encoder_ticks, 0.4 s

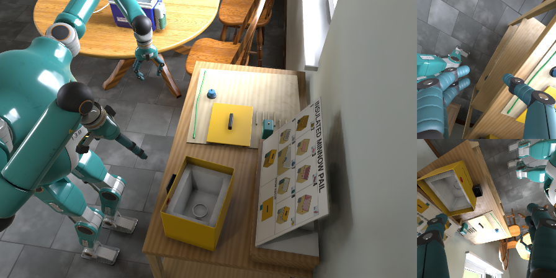R joints 95 75 -42 103 117 -102 -99, 404 -206 1223, 11 29 -95, -94 35 0, 126, tips 0 -75 146, 12 74 147, -12 74 147. L joints 84 107 -79 136 -81 76 73, 292 355 983, 0 0 -100, 90 44 0, 54, tips 0 36 146, 12 -35 146, -12 -35 147. Torso joints 484. Base. Camera 733 -736 1942, -11 63 -77, 98 17 0
3130,2905,1565,3223,3379,883,917,126,0,-75,146,12,74,147,-12,74,147,3003,3263,1149,3590,1132,2910,2877,54,0,36,146,12,-35,146,-12,-35,147,484,0,0,2048

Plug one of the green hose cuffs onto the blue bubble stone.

3129,2904,1563,3219,3377,883,912,126,0,-75,146,12,74,147,-12,74,147,3004,3256,1149,3586,1132,2913,2878,54,0,36,146,12,-35,146,-12,-36,147,484,29,-7,1986
